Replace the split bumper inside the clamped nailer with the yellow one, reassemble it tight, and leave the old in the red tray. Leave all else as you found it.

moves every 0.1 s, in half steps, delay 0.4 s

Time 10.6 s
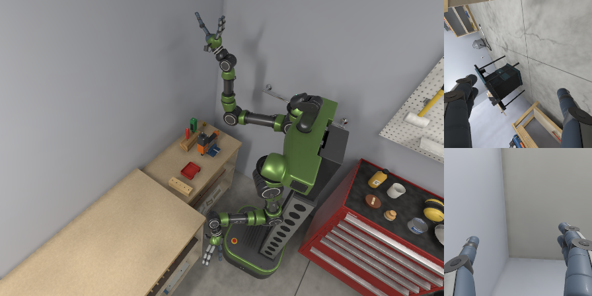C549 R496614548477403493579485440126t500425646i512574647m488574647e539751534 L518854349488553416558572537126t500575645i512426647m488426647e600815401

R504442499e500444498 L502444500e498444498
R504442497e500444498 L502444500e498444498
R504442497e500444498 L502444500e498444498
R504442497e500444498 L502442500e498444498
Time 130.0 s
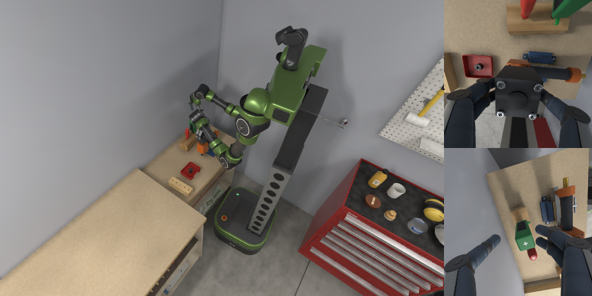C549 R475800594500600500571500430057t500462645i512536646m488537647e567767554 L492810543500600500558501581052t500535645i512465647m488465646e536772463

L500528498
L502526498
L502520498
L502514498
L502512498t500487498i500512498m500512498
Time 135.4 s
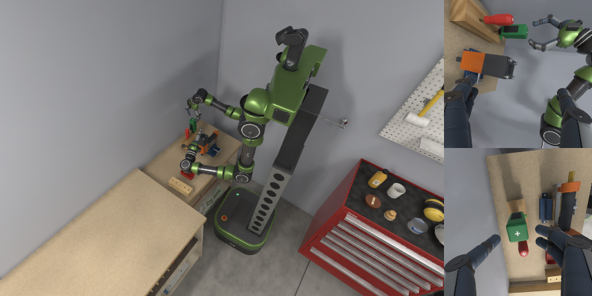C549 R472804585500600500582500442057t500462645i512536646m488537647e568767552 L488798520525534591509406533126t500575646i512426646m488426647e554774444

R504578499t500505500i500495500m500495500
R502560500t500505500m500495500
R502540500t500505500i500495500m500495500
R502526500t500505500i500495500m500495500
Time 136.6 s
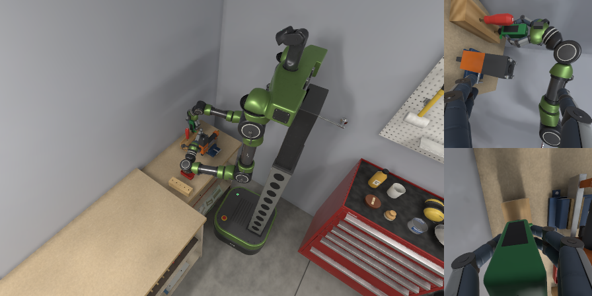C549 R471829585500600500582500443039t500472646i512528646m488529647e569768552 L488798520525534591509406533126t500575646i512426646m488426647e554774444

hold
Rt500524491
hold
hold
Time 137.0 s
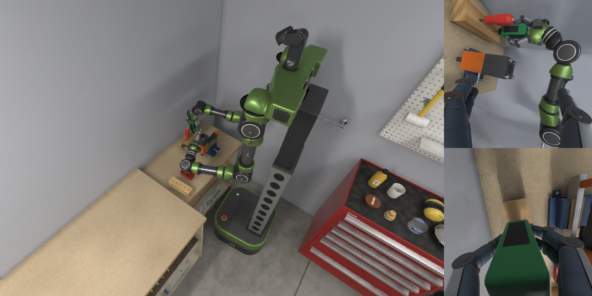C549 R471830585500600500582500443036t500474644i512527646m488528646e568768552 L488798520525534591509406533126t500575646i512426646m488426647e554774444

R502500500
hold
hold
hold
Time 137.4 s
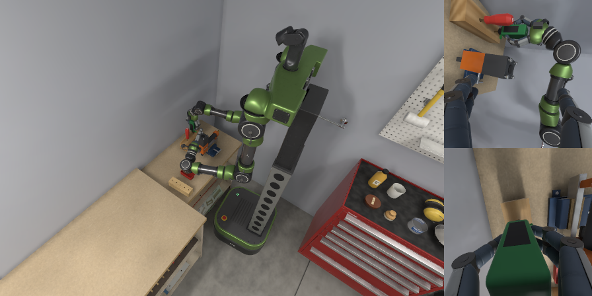C549 R471830585500600500582500443036t500475644i512527646m488528646e568768552 L488798520525534591509406533126t500575646i512426646m488426647e554774444

hold
hold
hold
hold
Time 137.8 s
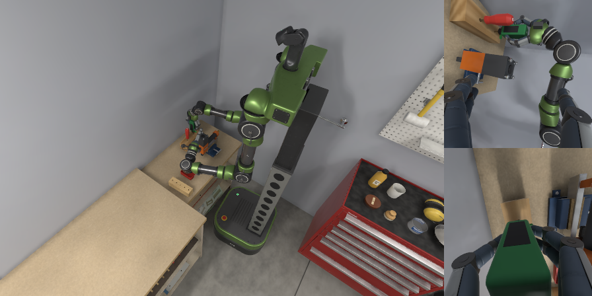C549 R471830585500600500582500443036t500475644i512527646m488528646e568768552 L488798520525534591509406533126t500575646i512426646m488426647e554774444

hold
hold
hold
hold
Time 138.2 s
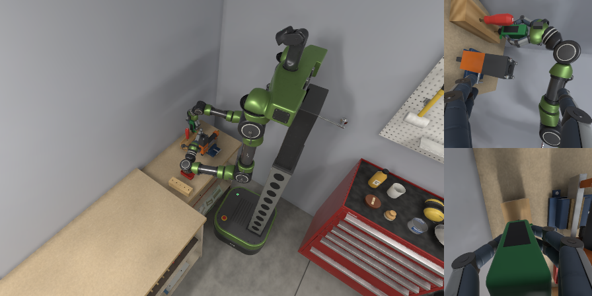C549 R471830585500600500582500443036t500475644i512527646m488528646e569768552 L488798520525534591509406533126t500575646i512426646m488426647e554774444

hold
hold
hold
hold
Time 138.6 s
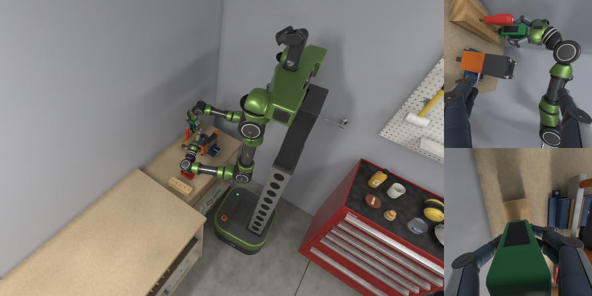C549 R471830585500600500582500443036t500475644i512527646m488528646e569768552 L488798520525534591509406533126t500575646i512426646m488426647e554774444

hold
hold
hold
hold
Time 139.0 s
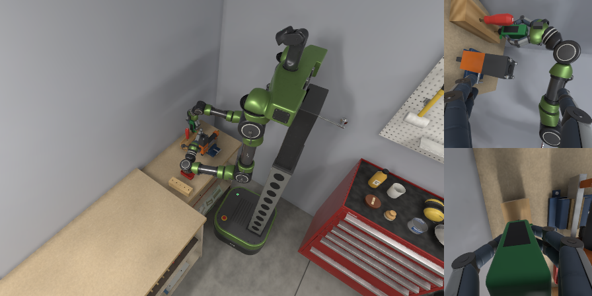C549 R471830585500600500582500443036t500475644i512527646m488528646e569768552 L488798520525534591509406533126t500575646i512426646m488426647e554774444

Ri500478493
hold
R502498500
R502486500
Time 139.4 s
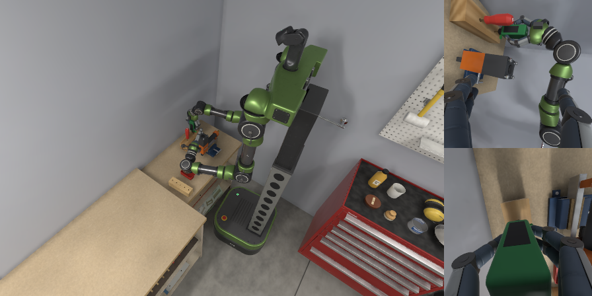C549 R471830585500600500582500443036t500475644i512527646m488528646e569768552 L488798520525534591509406533126t500575646i512426646m488426647e554774444

R502468500
R500444500
R502422500
R502404498
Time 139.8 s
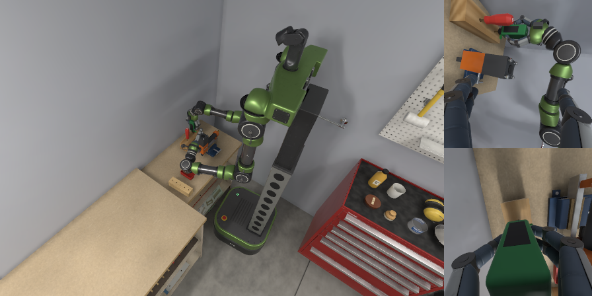C549 R471830585500600500582500443036t500475644i512527646m488528646e569768552 L488798520525534591509406533126t500575646i512426646m488426647e554774444

R503394495
R505386483
R511386466500498500500
R519390442500496500500
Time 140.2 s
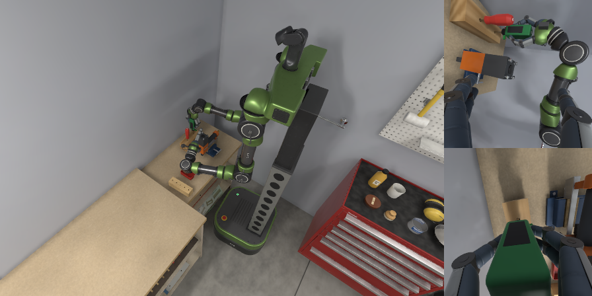C549 R471825585500600500582500443036t500475644i512527646m488528646e569768551 L488798521525534591509406533126t500575646i512426646m488426647e554774444

R524396423
R529400412498494500500
R530402408
R530402406498494500500
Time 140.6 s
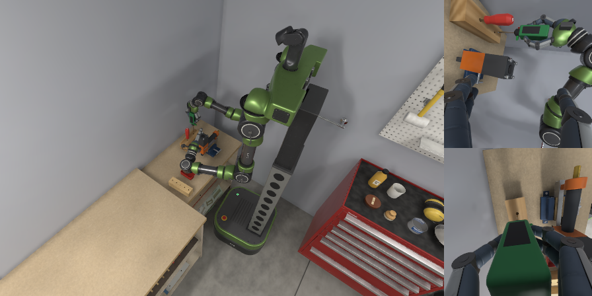C549 R471807583500600500582500443036t500475644i512527646m488528646e568768551 L488798520525534591509406533126t500575646i512426646m488426647e554774444

R530402406498494498500
R530402406498494498500
R528404408
R528406408498494500500
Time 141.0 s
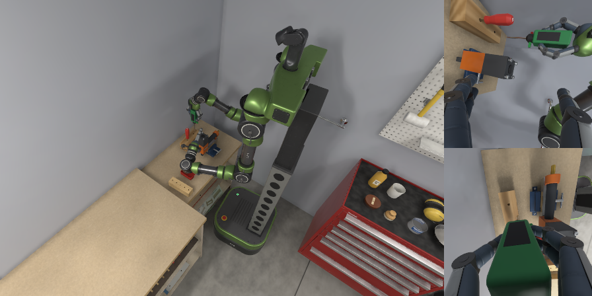C549 R475791570499600500584500445036t500475644i512527646m488528646e569768548 L488798520525534591509406533126t500575646i512426646m488426647e554774444

R529414412
R525446427496496501500
R518480447
R511506468498498498500
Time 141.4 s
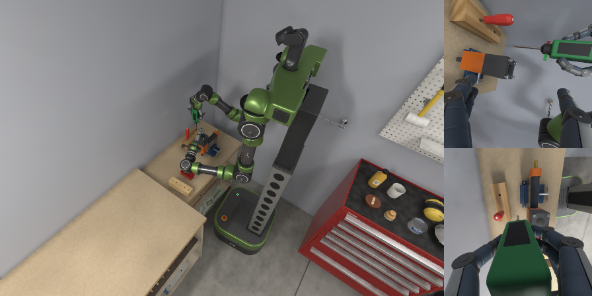C549 R479776556500600499585500448036t500475644i512527646m488528646e567768544 L488798520525534591509406533126t500575646i512426646m488426647e554774444

R508514487
R505512495
R504508499
hold
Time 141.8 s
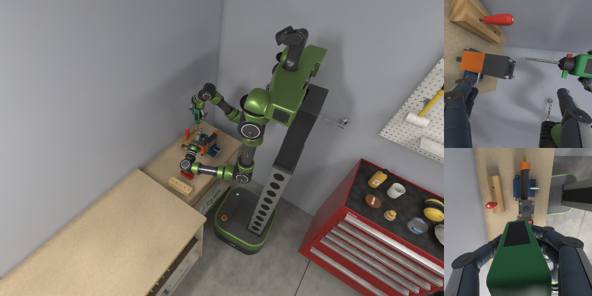C549 R483767544499600498586500450036t500475644i512527646m488528646e565767540 L488798520525534591509406533126t500575646i512426646m488426647e554774444

hold
hold
hold
hold
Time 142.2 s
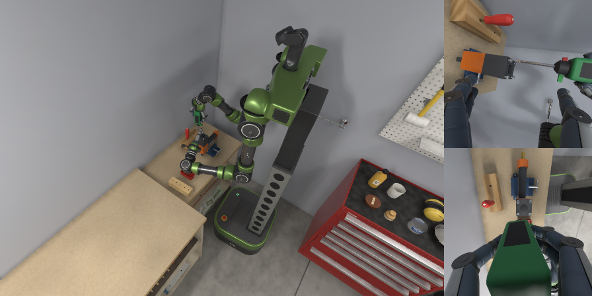C549 R484769542500600498587499450036t500475644i512527646m488528646e566767539 L488798520525534591509406533126t500575646i512426646m488426647e554774444

hold
R502498502
hold
Rt500523492i500477492
R504496501
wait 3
L515502518
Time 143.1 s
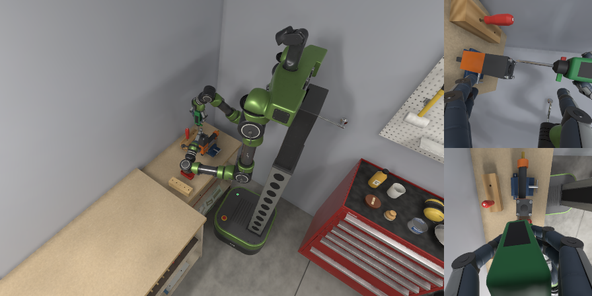C549 R484770542500600498587499450036t500475644i512527646m488528646e567767540 L488798520525534591509406533126t500575646i512426646m488426647e554774444

L524502537
L530502550
L526500551
L516500540
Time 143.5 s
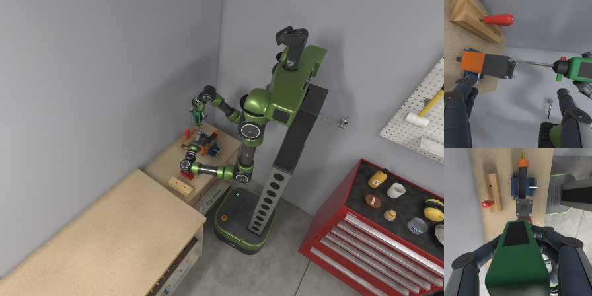C549 R484769542500600498587499450036t500474645i512527646m488528646e567767540 L488798520525534591509406533126t500575646i512426646m488426647e554774444

L505500530
L495500519
L488498514
L485498510
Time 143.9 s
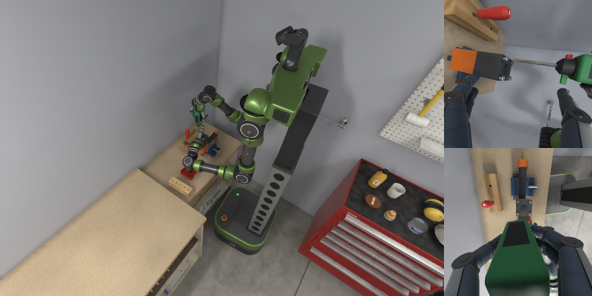C549 R484769542500600498587499450036t500474645i512527646m488528646e567767540 L491798527525534591509406533126t500575646i512426646m488426647e555774443

Rt500524491i500478492m500479494 L487498508
L498498502
L511498494
L519498479
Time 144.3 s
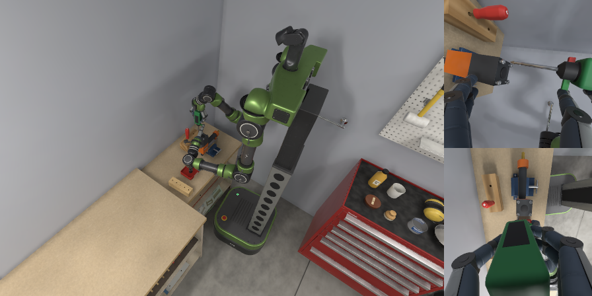C549 R484769542500600498587499450036t500474645i512526646m488527646e567767540 L490798531525534591509406533126t500575646i512426646m488426647e553774444

L519500469
L516500471
hold
hold
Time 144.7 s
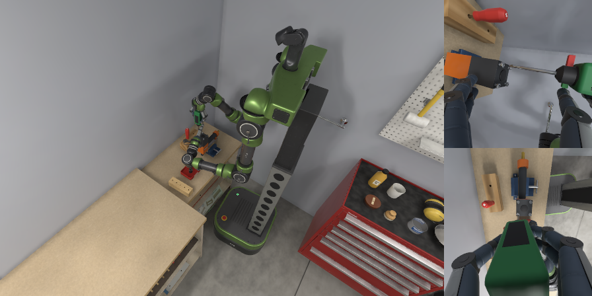C549 R484769542500600498587499450036t500474645i512526646m488527646e567767540 L490798531525534591509406533126t500575646i512426646m488426647e552774444

hold
hold
R502504498498500502500 L491498483
R504508497 L479500467
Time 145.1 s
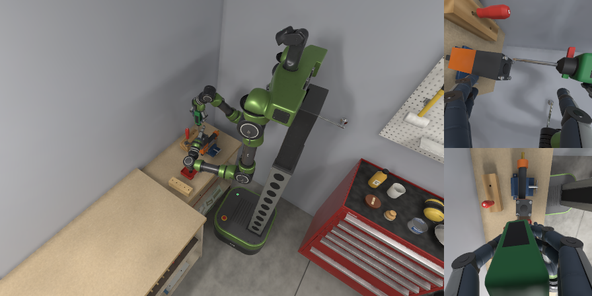C549 R484769542500600498587499450036t500474645i512526646m488527646e567767540 L492798527524534591509406533126t500575646i512426646m488426647e555774443

R504514497 L454502453
R502516498 L433504450
R502520500 L416508469
R502524500 L412512494
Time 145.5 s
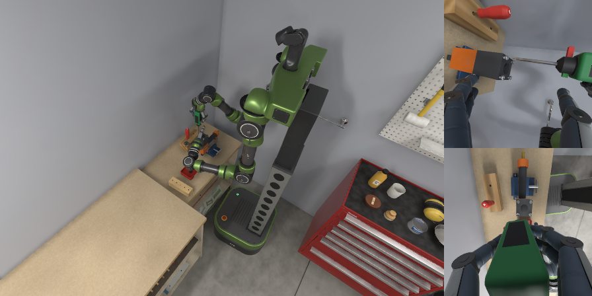C549 R484770542499600497587499450036t500474645i512526646m488527646e567767540 L491798526525534591509406533126t500575646i512426646m488426647e556774443

R502518500 L423512512
L442510517
R504514501 L466506514
hold
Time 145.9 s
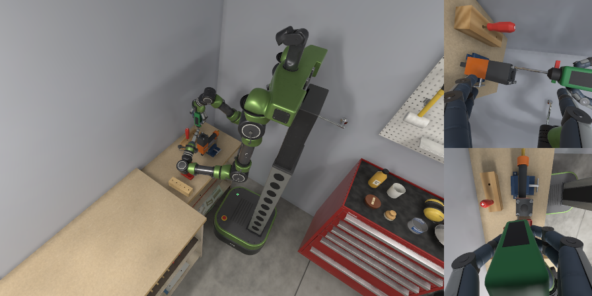C549 R484773542499600497587499450036t500474645i512526646m488527646e569768540 L481799519525534591509406533126t500575646i512426646m488426647e549774445

hold
hold
R504514501
L500498500
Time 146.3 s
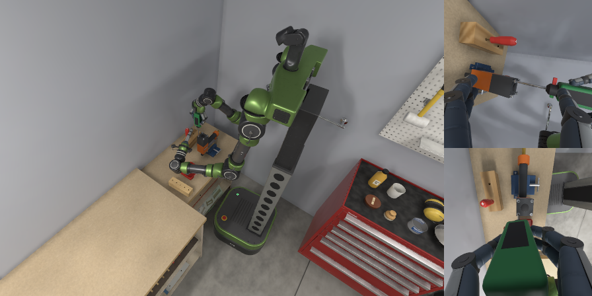C549 R483773542498600497587500450036t500474645i512526645m488527646e569768540 L472801521525534591509406533126t500575646i512426646m488426647e537773448

hold
R504514499
hold
hold
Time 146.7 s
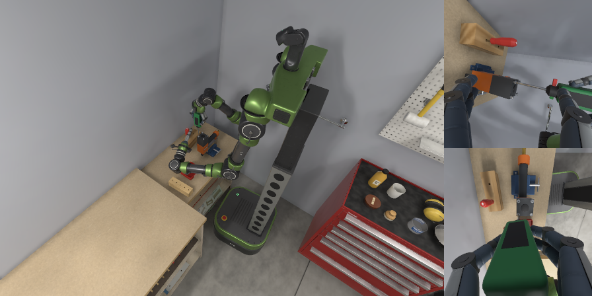C549 R483773542498600497587500450036t500474645i512526645m488527646e569768540 L471801522525534591509406533126t500575646i512426646m488426647e536773448

R506514501
hold
R504514501
R504514501
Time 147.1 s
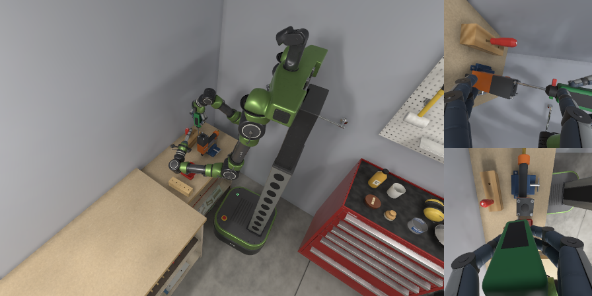C549 R483774542498600497587500450036t500474645i512526645m488527646e569768540 L471801522525534591509406533126t500575646i512426646m488426647e536773448

hold
R504514501
hold
R504514501
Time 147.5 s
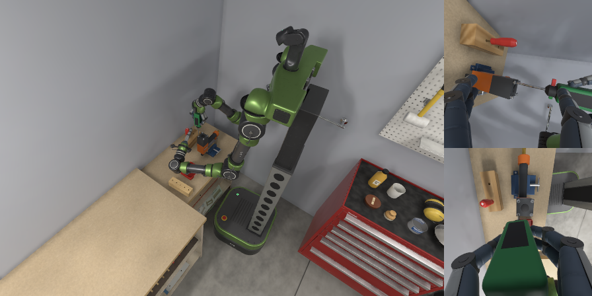C549 R483774542498600497587500450036t500474645i512526645m488527646e570769540 L471801522525534591509406533126t500575646i512426646m488426647e536773448

hold
R506514499
hold
R504514499
